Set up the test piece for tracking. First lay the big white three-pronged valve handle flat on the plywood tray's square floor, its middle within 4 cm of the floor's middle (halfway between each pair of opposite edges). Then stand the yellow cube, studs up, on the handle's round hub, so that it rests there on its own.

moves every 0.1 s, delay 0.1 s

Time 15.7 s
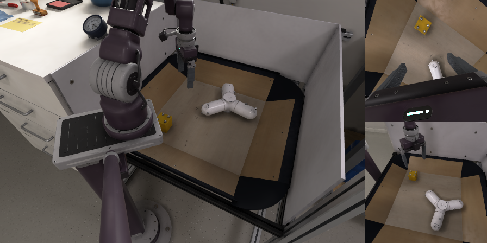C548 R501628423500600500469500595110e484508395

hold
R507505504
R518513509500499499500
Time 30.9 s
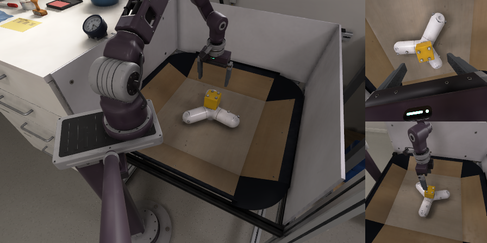C548 R532639433506599512411500545110e491526407

done
